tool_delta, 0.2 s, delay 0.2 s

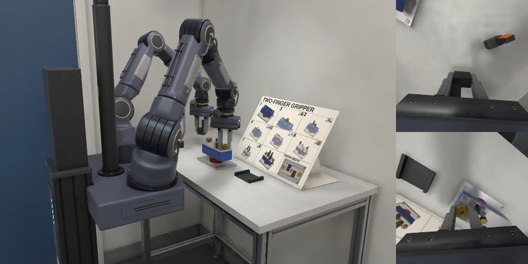R 110 383 1311, 0 100 0, -92 0 39, 25. L 18 394 1611, 0 100 0, -84 -1 54, 36. Base. Camera 1326, 0 24 97, 100 0 0

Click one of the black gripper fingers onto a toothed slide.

R501500500500501605475 L500500500500500500490 B500500500
